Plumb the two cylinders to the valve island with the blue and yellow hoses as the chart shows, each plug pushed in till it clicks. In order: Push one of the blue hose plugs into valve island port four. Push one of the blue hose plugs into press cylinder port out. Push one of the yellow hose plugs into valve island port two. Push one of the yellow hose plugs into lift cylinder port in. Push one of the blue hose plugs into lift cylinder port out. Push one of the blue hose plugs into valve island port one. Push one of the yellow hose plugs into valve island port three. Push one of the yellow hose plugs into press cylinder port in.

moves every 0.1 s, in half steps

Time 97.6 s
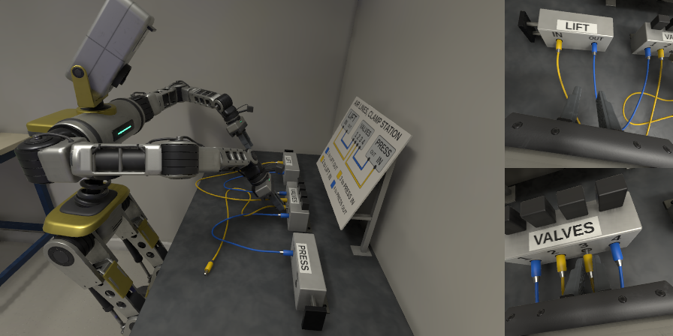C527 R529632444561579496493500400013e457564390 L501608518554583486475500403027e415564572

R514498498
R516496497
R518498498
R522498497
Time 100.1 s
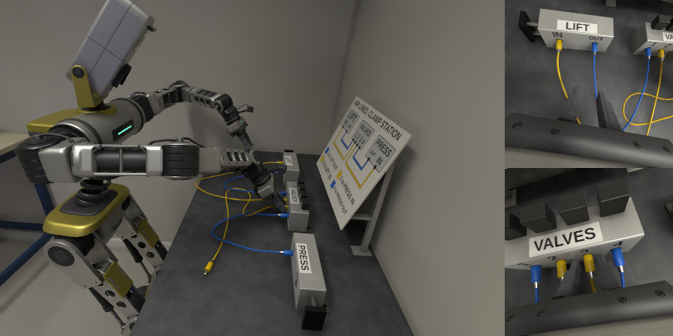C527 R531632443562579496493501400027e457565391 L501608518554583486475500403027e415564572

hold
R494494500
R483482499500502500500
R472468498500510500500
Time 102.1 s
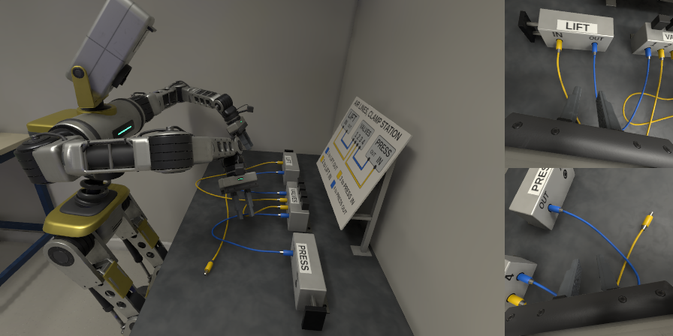C527 R496623414524582448409501460026e456555380 L501608518554583486475500403027e415564572

R461502462501536502500
R460502464501538502500
R460500464503538501500
R460500464503536501500e492484475
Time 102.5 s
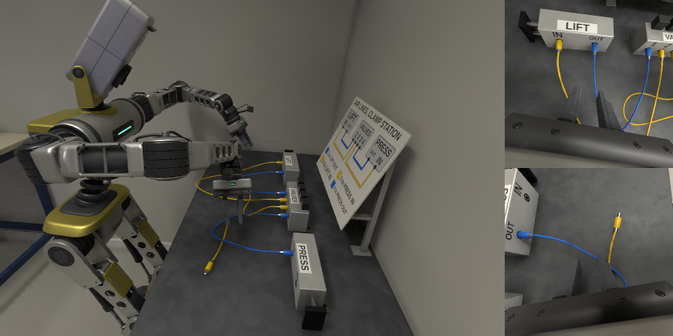C527 R487623406508583445401501487026e455555373 L501608518554583486475500403027e415564572

R460502464503536501500e491476478
R462502466503538501500e489482472
R463506463503538501500e489486472
R468512466500532500500e490490476
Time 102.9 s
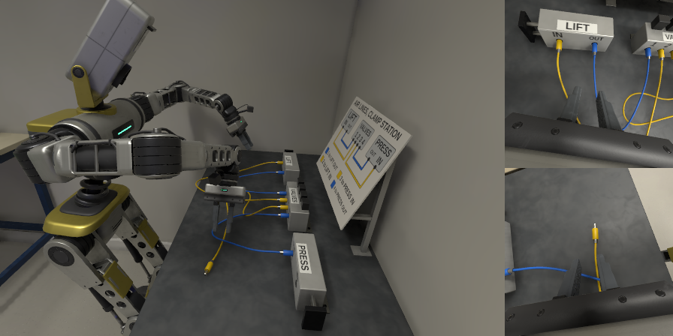C527 R480624399494584446401500512026e452551368 L501608518554583486475500403027e415564572

R480518475500522500500
R491516484500514500500
R498510492
hold
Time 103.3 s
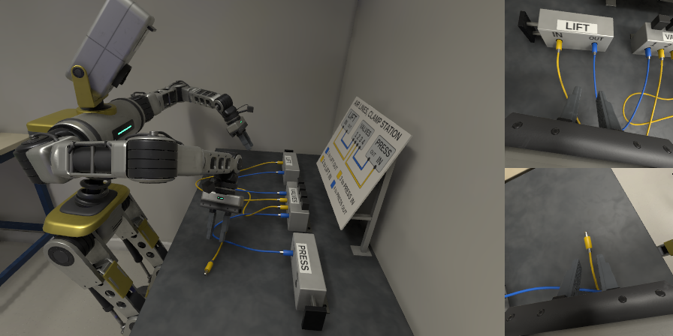C527 R476627394486584448404501527026e452552365 L501608518554583486475500403027e415564572

hold
R498506492
R493514485
R489528472503500501500
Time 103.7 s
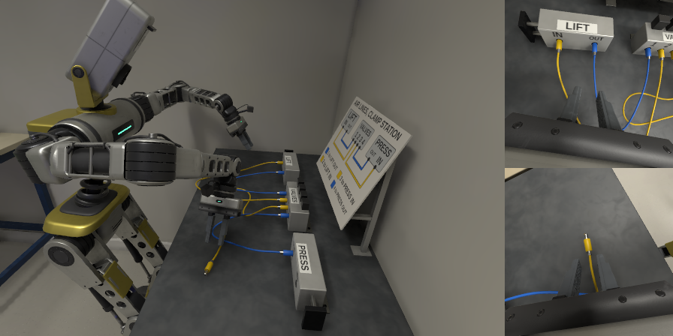C527 R475629392486584448404500527026e451552363 L501608518554583486475500403027e415564572

R487538460
R487542458
R490540468
R493534479
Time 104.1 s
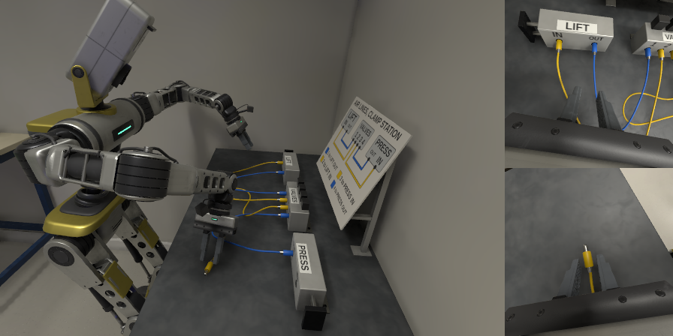C527 R472638384485585449404499527026e449556357 L501608518554583486475500403027e415564572

R499524490
R501512497
R500504500
hold
R498500501500500500473
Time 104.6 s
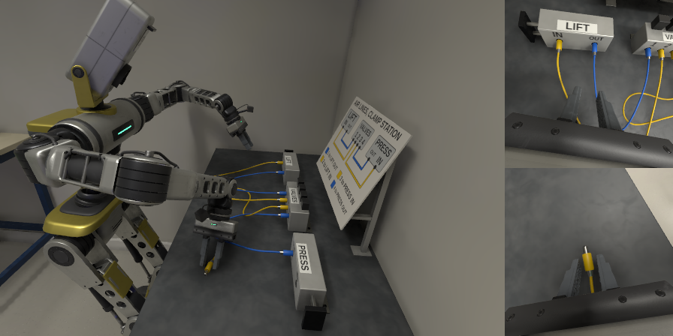C527 R472640383485585449404500527026e449558357 L501608518554583486475500403027e415564572

hold
hold
hold
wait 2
R502484499500498500500
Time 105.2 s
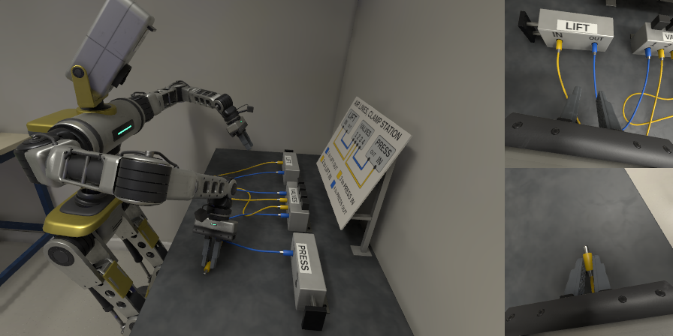C527 R472640383485585449404500527014e449558357 L501608518554583486475500403027e415564572

R502470499500492500500
R504464499500480500500
R507464496500470500500
R515470493500466500500
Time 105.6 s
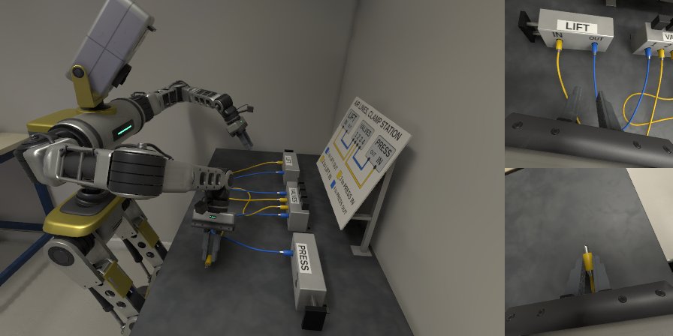C527 R473633383493585447401500513014e447553355 L501608518554583486475500403027e415564572

R522478489498464501500
R529482485497464499500
R533486484500464500500
R534490483500462500500e487484485
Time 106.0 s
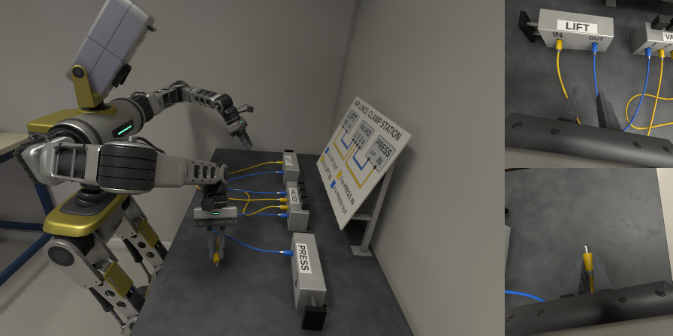C527 R479629380507584447401500485014e445550352 L501608518554583486475500403027e415564572

R536492480500462500500e484482482
R536490480500464500500
R536492482500464500500
R536494482501462497500
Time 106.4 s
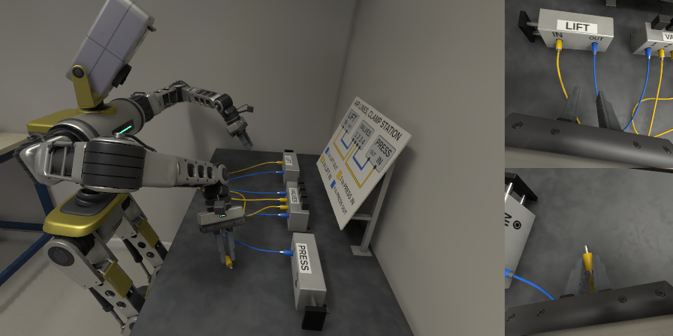C527 R487627376522584451409499458014e442547348 L501608518554583486475500403027e415564572

R534494483501462497500
R535496485500464500500e480512471
R537498484500464500500e480520469
R537502484500464500500
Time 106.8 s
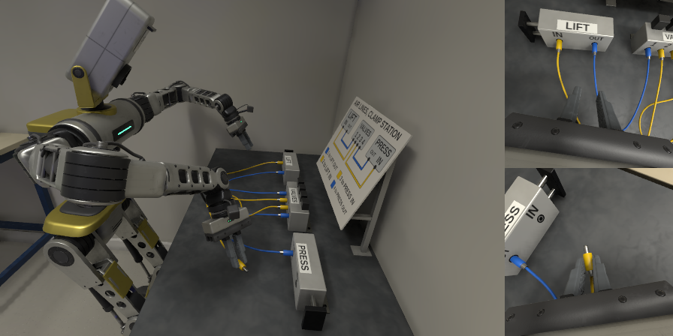C527 R495626372535585460425500434014e437549342 L501608518554583486475500403027e415564572

R535502485500464500500
R535502485500464500500
R535504485499462498500
R533506484499462498500e479526473
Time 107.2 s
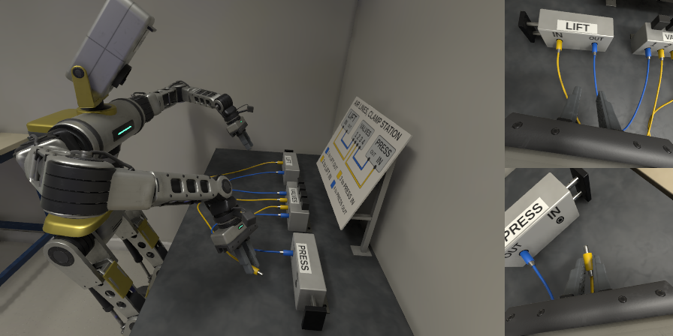C527 R503627369545584471446500416014e433551337 L501608518554583486475500403027e415564572

R534508483500464500500
R535510485500464500500
R536508489500462500500
R541512491500462500500
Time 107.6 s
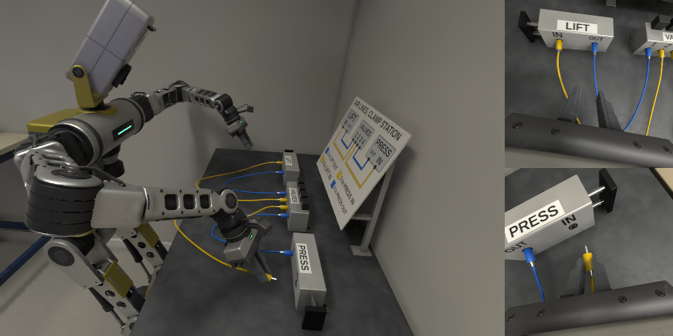C527 R511629365551584484472500404014e430555333 L501608518554583486475500403027e415564572

R546514494500466500500
R539514498500474500500
R527510500500482500500
R513504500
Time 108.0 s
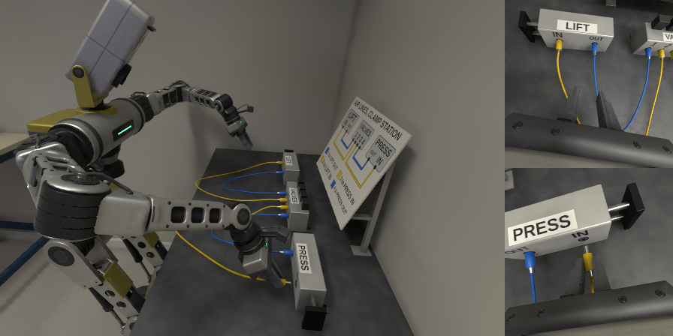C527 R518632365553585494490500400014e432558334 L501608518554583486475500403027e415564572

R504500501
hold
R500500500500498500500
hold
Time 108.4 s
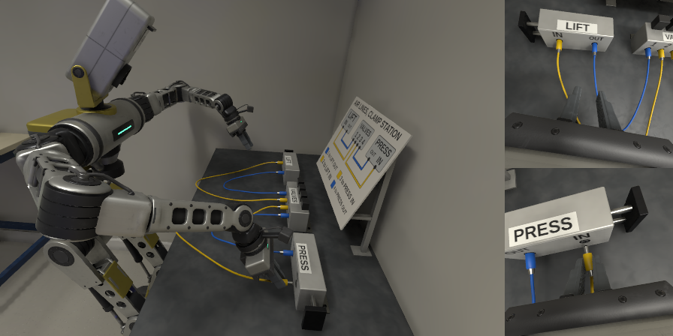C527 R519632365553585496493500400014e432558334 L501608518554583486475500403027e415564572

hold
hold
R504500501502500499500
R508500500
R508500500
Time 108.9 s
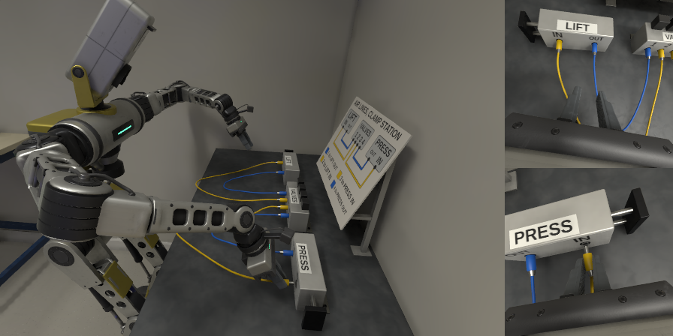C527 R521632365553584497493501400014e432558335 L501608518554583486475500403027e415564572

R508500500
R508500500
R508500500
R510500499
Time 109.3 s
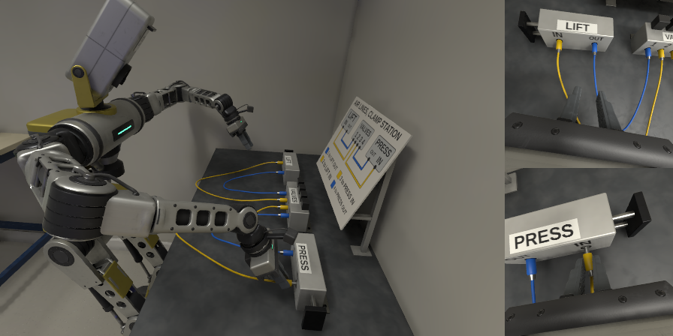C527 R522632365553585497493501400014e434558336 L501608518554583486475500403027e415564572

R513500500
R515500500
R515500500
R515500500
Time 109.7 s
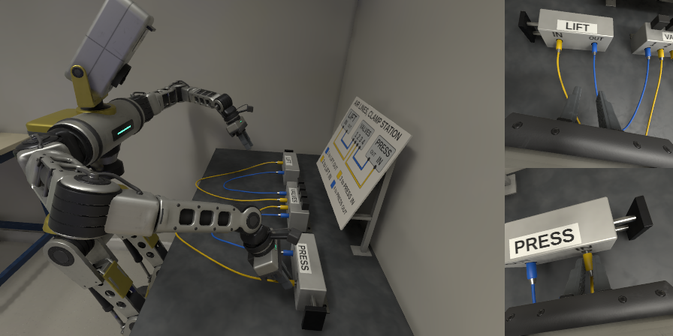C527 R524632364553585497493500400014e435559337 L501608518554583486475500403027e415563572

R516500499
R520500498
R521500500e510494512
Re509496510
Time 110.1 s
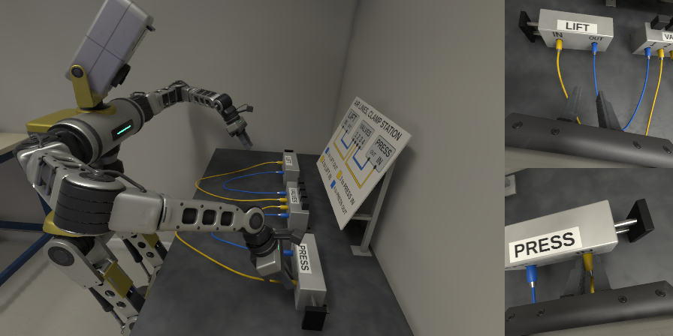C527 R525632364552585497493500400014e436558338 L500608518554583486475500403027e415563572

hold
R510498499
R506498500
R500498500
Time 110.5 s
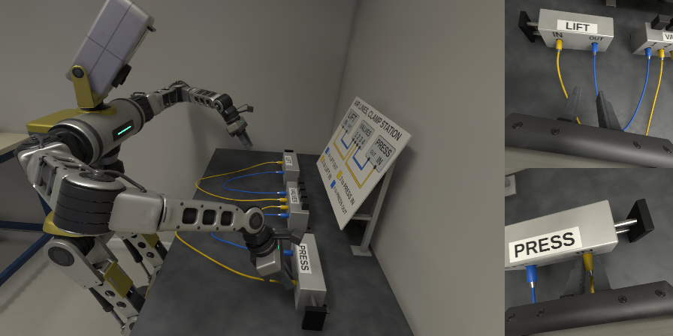C527 R525632364553585497493500400014e436558338 L501608518554583486475500403027e415564572

R496500501
R496500501
hold
hold
R500500500
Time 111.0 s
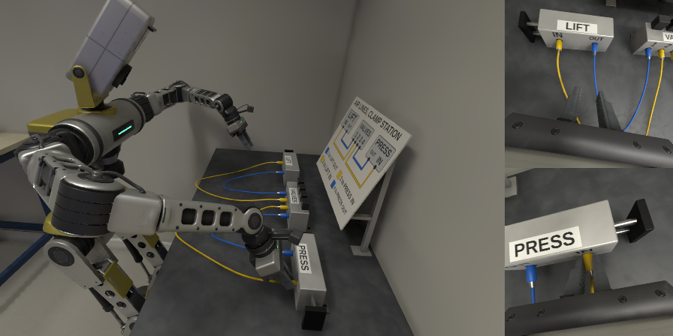C527 R525632364554584497493500400014e435558337 L501608518554583486475500403027e415564572

hold
hold
hold
R498500501500500500515
R498500501500500500513
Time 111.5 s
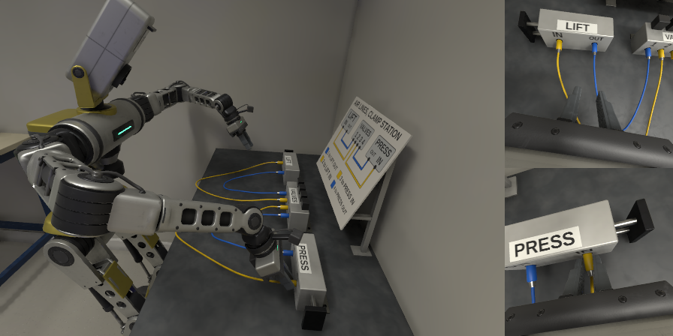C527 R525632364554584497493500400015e435558337 L501608518554583486475500403027e415564572

hold
hold
R499498498
R492488500
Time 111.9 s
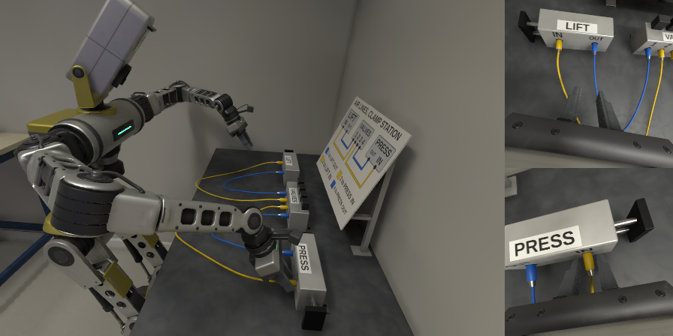C527 R525632364554584497493500400027e435558337 L501608518554583486475500403027e415564572

R480474502500502500500
R463452503
R449434504499500498500
R436430503
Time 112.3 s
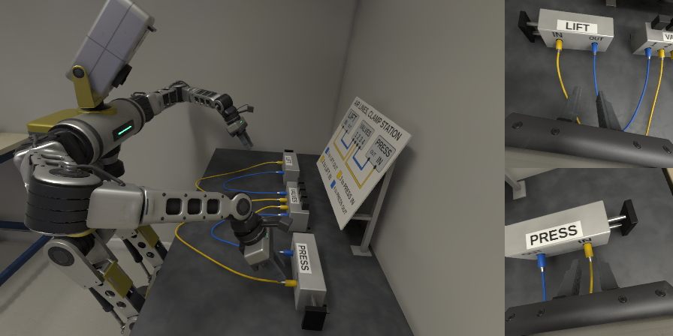C527 R517622365554584496493500400027e428553332 L501608518554583486475500403027e415564572

R430436505499500498500
R430440505499500498500e442476470
R435446506499500498500
R449460504
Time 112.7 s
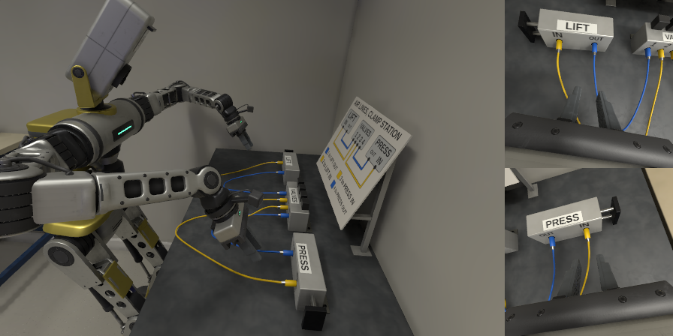C527 R502609366556583496492500400027e416549325 L501608518554583486475500403027e415564572

R466476500
R485490500
hold
hold
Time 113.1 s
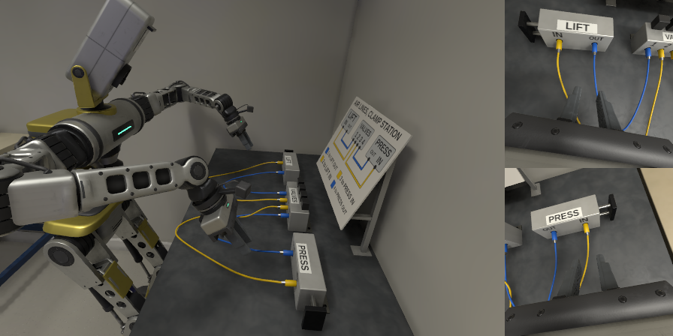C527 R498606366556583496493500400027e412549323 L501608518554583486475500403027e415564572

hold
hold
hold
hold
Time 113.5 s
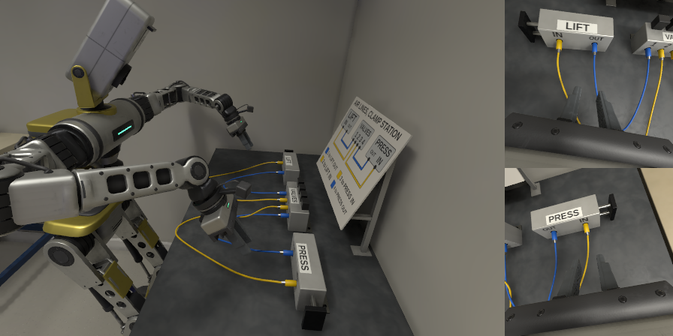C527 R498606366556583496493500400027e412548323 L501608518554583486475500403027e415564572

hold
hold
hold
hold
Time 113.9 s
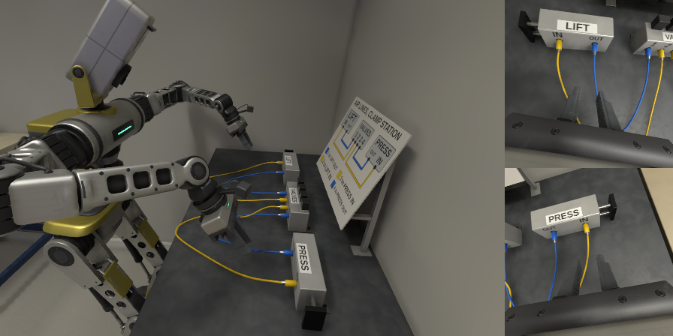C527 R498606366556583496493500400027e412548323 L501608518554583486475500403027e415564572

done
